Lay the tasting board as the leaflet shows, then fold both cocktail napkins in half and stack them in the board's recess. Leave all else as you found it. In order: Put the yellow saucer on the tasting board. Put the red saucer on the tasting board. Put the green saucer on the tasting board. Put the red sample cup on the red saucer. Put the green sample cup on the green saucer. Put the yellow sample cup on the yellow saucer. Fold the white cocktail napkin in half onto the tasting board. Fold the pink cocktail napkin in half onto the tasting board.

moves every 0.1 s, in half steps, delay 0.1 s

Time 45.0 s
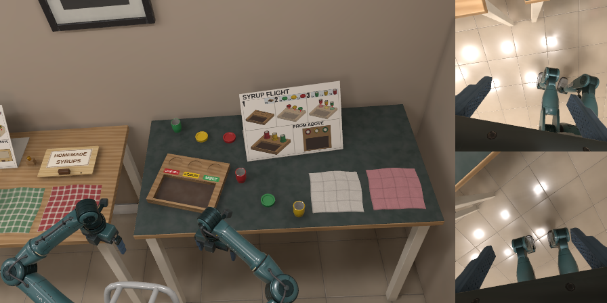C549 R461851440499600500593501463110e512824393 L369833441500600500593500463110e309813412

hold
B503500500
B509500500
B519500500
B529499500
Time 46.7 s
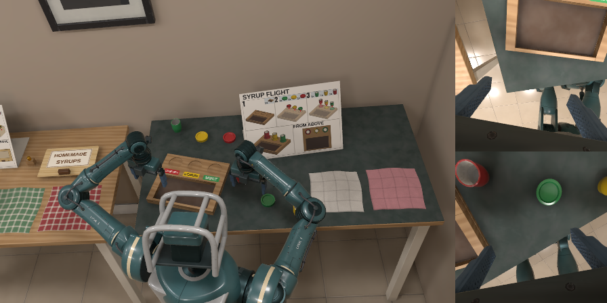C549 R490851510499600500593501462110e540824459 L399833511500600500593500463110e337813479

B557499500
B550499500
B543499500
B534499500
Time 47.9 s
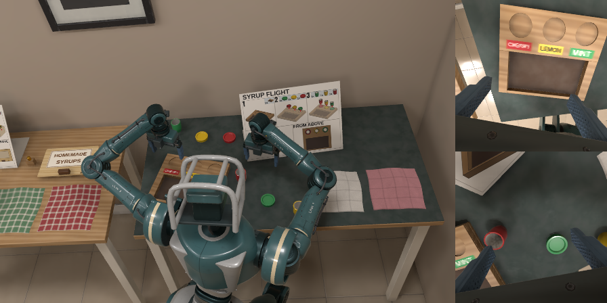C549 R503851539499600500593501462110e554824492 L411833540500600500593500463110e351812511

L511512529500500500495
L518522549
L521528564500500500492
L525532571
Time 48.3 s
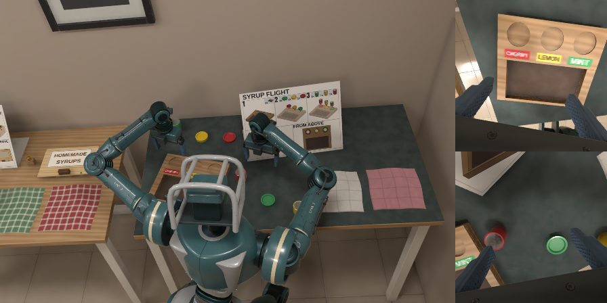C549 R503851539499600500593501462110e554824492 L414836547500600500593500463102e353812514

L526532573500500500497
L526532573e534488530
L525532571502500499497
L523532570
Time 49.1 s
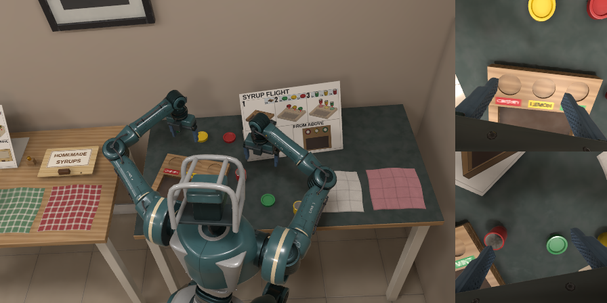C549 R503851539499600500593501462110e554824492 L424850576501600500593499463089e368810527

L524538567502500499497e550500531
L523540565502500499500
L519542563502500499497
L520540562
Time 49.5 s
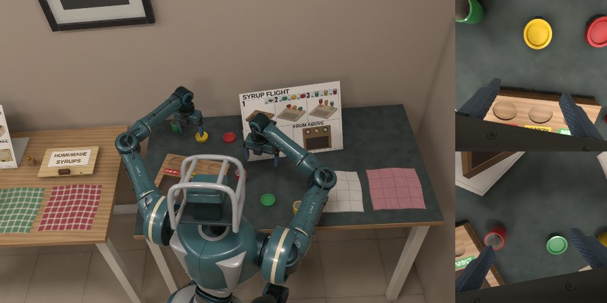C549 R503851539499600500593501462110e554824492 L429858590500600500593500463083e378810533

L520538562
L518534556
L515532548501500502497
L511524536
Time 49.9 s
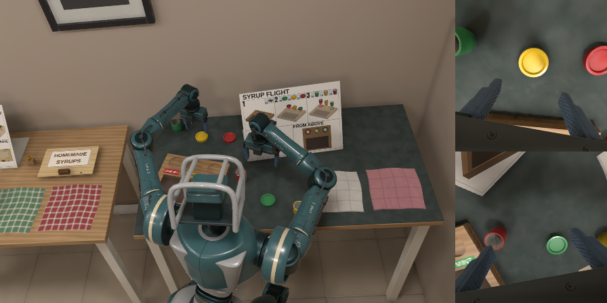C549 R503851539499600500593501462110e554824492 L432865602501600500593499463080e390814539

L509518526
L504510512
hold
L500500500
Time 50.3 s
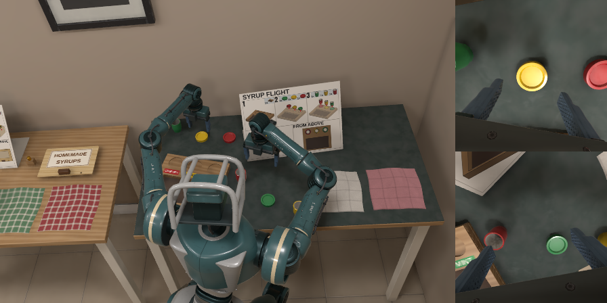C549 R503851539499600500593501462110e554824492 L434869606500600500593500463080e397817541

hold
L500500500500500500503
L502506499
L502516499500498500494
L500528500
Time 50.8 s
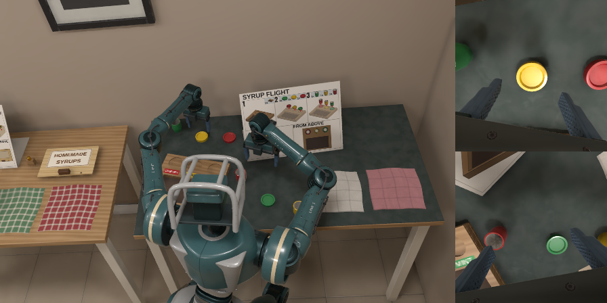C549 R503851539499600500593501462110e554824492 L434869606500600500593500463083e397817541

L498536501500500500492
L500540500e496510501
L502540499
L503534500
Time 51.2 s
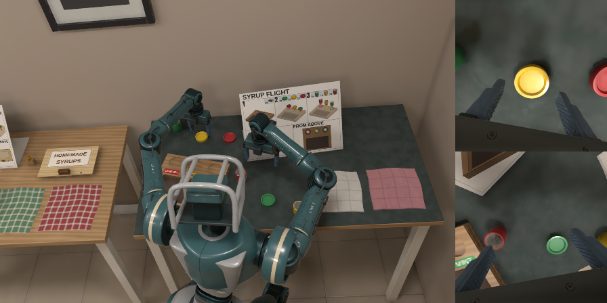C549 R503851539499600500593501462110e554824492 L434876606500600500593500463075e396820542

L504530502
L504522502
L503516500500500497503
hold
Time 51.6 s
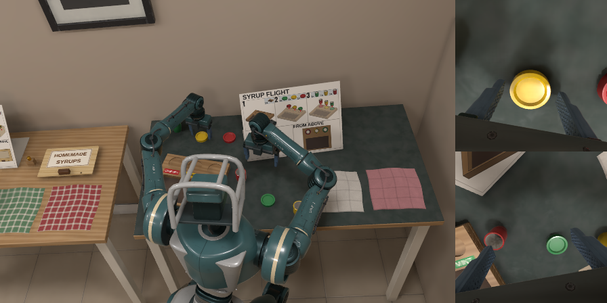C549 R503851539499600500593501462110e554824492 L435882607500600500593500463075e396822542

L500504500500500500495
L500500500
hold
hold
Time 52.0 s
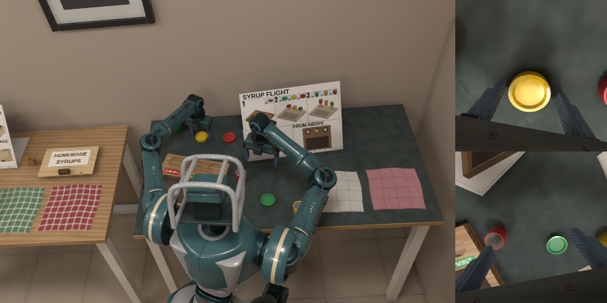C549 R503851539499600500593501462110e554824492 L435883606501600500593499463073e396823542

hold
L500500503500500500496
L498502504
L498502504500500500496
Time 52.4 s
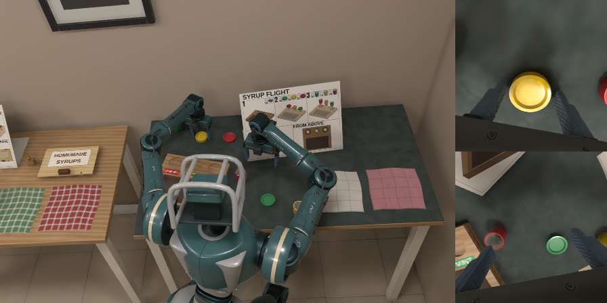C549 R503851539499600500593501462110e554824492 L435883607501600501593500463069e396823542

hold
L500500500500500500496
hold
L500500500500498500496
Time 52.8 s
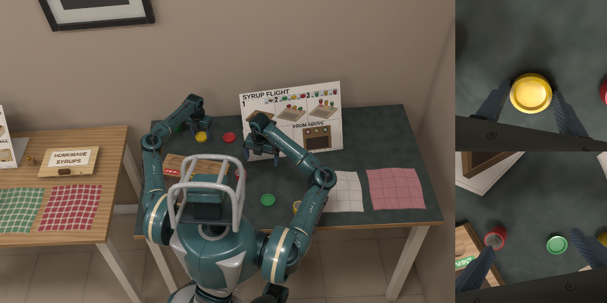C549 R503851539499600500593501462110e554824492 L434883607501600500593500463061e396823542

hold
L498500501500500500496
hold
hold
hold
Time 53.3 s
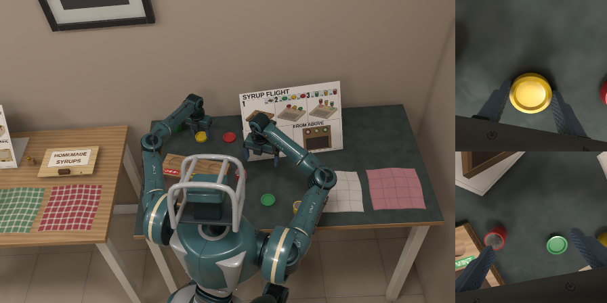C549 R503851539499600500593501462110e554824492 L434883607501600500593499463058e396823542

hold
L499484498
L498466497
L498446494
L501440487
L499452468e473470487
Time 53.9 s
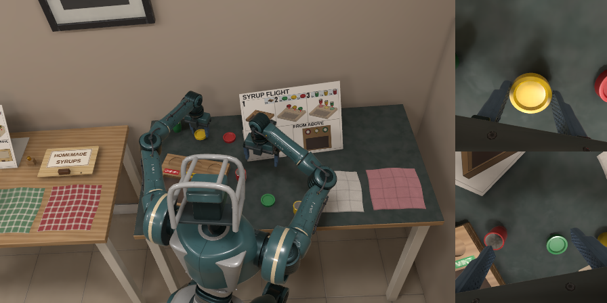C549 R503851539499600500593501462110e554824492 L434877607501600501593499463058e395821542

L497474448e451474481
L492490431e436484477
L492494424e432488475
L492498421
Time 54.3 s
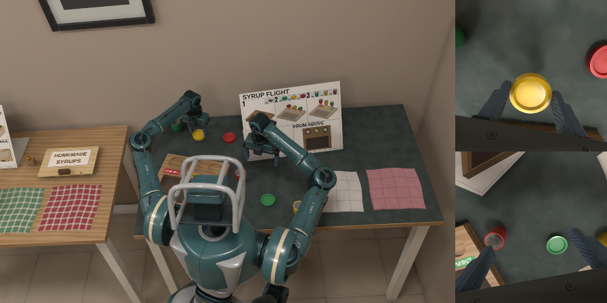C549 R503851539499600500593501462110e553825492 L433871597500600501593500463058e386816538

L494498423
L494498420
L496494416
L498496415
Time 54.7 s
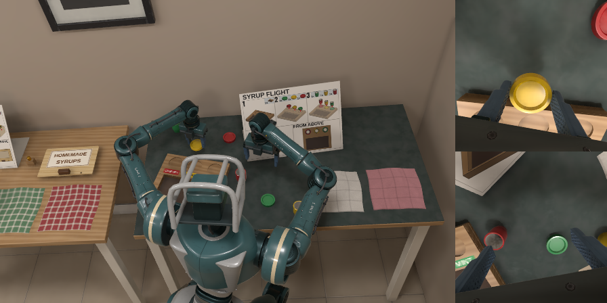C549 R503851539499600500593501462110e554824492 L432870581501600501593500463058e374815533

L497498418e461498474
L495506432
L497514448
L496522464
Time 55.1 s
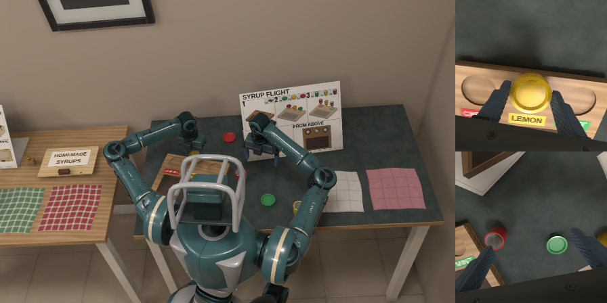C549 R503851539499600500593501462110e554824492 L431870565501600501593500463058e365815527

L497520475
L498512487
hold
hold
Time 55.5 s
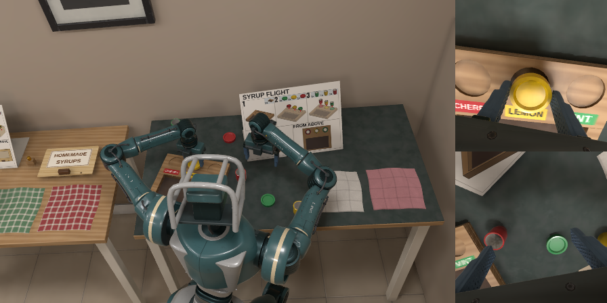C549 R503851539499600500593501462110e554824492 L430874559501600501593500463058e363817526

hold
L498502504
L497506507
L497508507
L498508504
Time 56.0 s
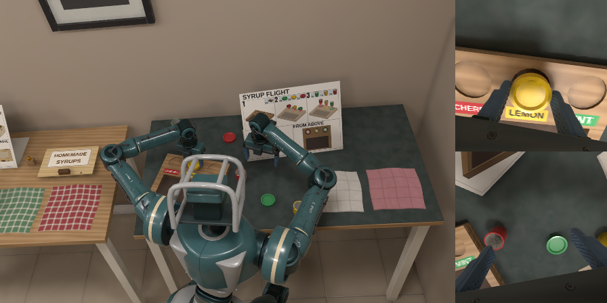C549 R503851539499600500593501462110e554824492 L430874560501600500593499463058e363817526

hold
hold
hold
L502502499
L502504499
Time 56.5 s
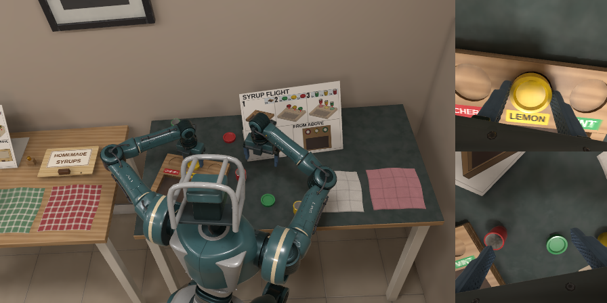C549 R503851539499600500593501462110e554824492 L430875560501600500593499463058e363818526

L502508499
L500510500
L500510500
L500508500
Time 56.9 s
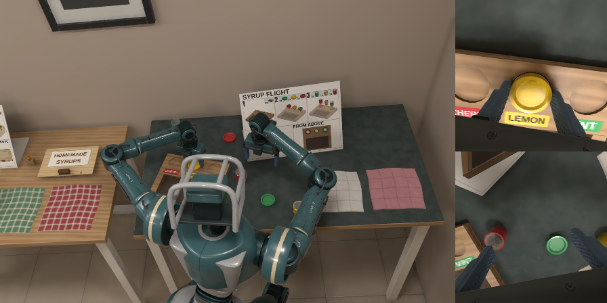C549 R503851539499600500593501462110e554824492 L430877560501600500593500463058e363818526

L500508500
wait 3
L498510501500500500515
L498510501500500500513
hold
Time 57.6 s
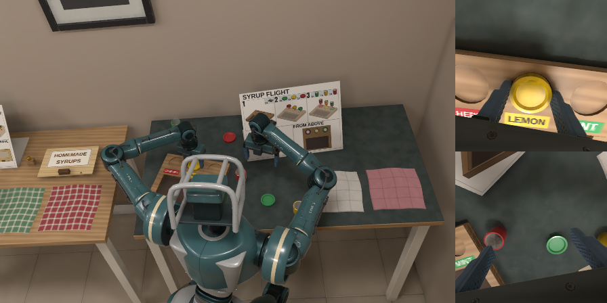C549 R503851539499600500593501462110e554824492 L430877560501600501593500463059e363818526

hold
hold
hold
hold
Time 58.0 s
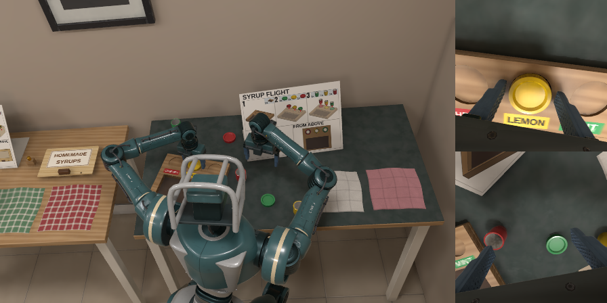C549 R503851539499600500593501462110e554824492 L430877560501600501593500463070e363818526

L497490502
L497472502500500500506
L502448503
L506442505500502500500e509476499
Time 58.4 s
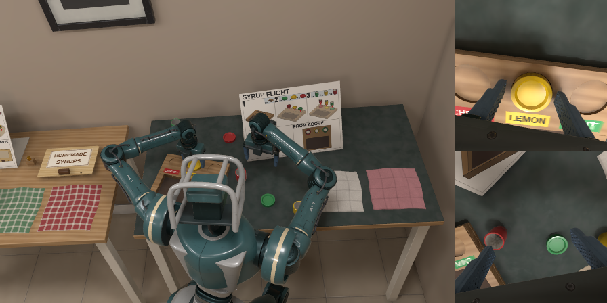C549 R503851539499600500593501462110e554824492 L430875560501600501593500463075e363818526

L512454513500512500500e515476504
L516474523502524499500
L520490530502530496500
L521500532502530496500
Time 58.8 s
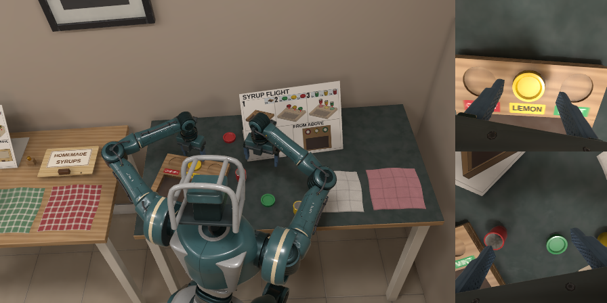C549 R503851539499600500593501462110e554825492 L432866563501600501590499456076e366814527

L519502533503530498500
L520500535503532498500
L519498533503532498500
L521500532503530498500
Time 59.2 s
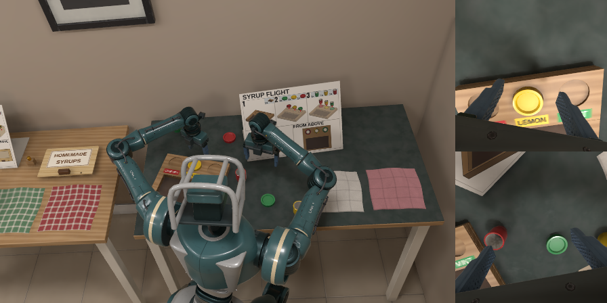C549 R503851539499600500593501462110e554825492 L436866570504600502578498437076e370814530

L522500534503530498500
L523500535502530496500
L523500535502530496500e527496513
L523498535505530496500
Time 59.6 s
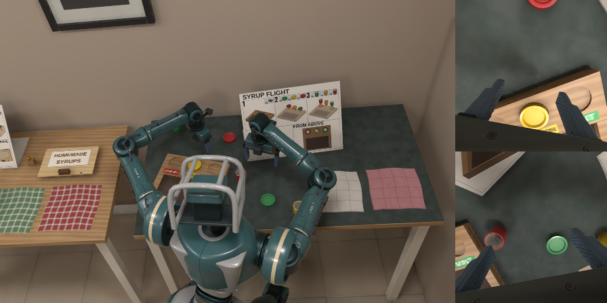C549 R503851539499600500593501462110e554825492 L441865577506600502562498421076e375814533

L524498532505530496500
L522500534503530498500
L526502536503530498500
L530502538503530498500
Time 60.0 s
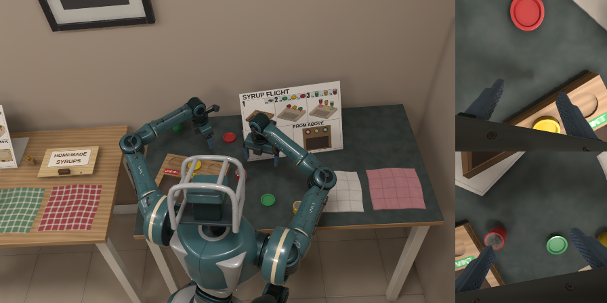C549 R503851539499600500593501462110e554825492 L445865584509600503543499410076e381814536

L539510541502530499500
L547514545500532497500
L557516548500532497500
L557514548502530499500e587510518
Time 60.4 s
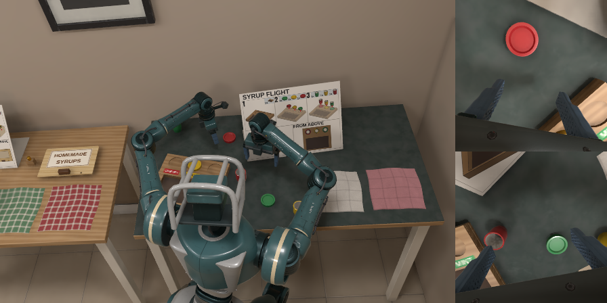C549 R503851539499600500593501462110e554825492 L453867592511599501522499402076e393816540

L552514541502526499500e583508512
L542512534502522499500
L532514526502516499500
L523510518502512499500
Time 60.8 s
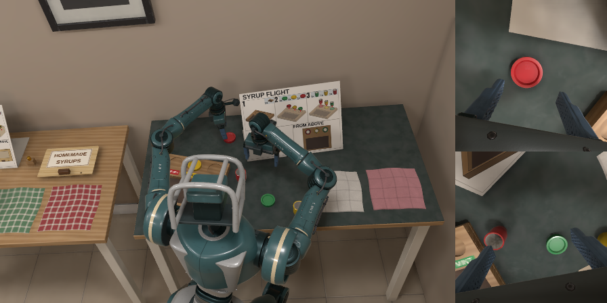C549 R503851539499600500593501462110e554824492 L464870601512599499502499400076e410819543

L511506509
hold
L501500502
hold
